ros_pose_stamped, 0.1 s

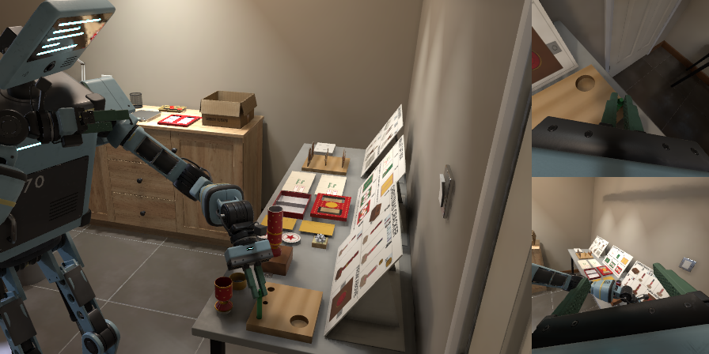R 384 22 1292, 34 94 -7, 86 -28 43, 110. L 686 156 878, 61 -39 -68, -55 -84 -1, 12. Camera 1175 -595 1561, -49 78 -39, 84 54 2
right_pose: {position: {x: 0.3839, y: 0.0219, z: 1.2923}, orientation: {x: -0.493, y: -0.541, z: -0.631, w: 0.259}}
right_gripper: {position: 0.1100}
left_pose: {position: {x: 0.6856, y: 0.1563, z: 0.8776}, orientation: {x: 0.880, y: -0.262, z: 0.381, w: 0.110}}
left_gripper: {position: 0.0118}

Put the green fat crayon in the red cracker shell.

right_pose: {position: {x: 0.3835, y: 0.0219, z: 1.2923}, orientation: {x: -0.493, y: -0.541, z: -0.631, w: 0.259}}
left_pose: {position: {x: 0.6809, y: 0.1686, z: 0.9059}, orientation: {x: 0.882, y: -0.254, z: 0.382, w: 0.107}}
left_gripper: {position: 0.0077}
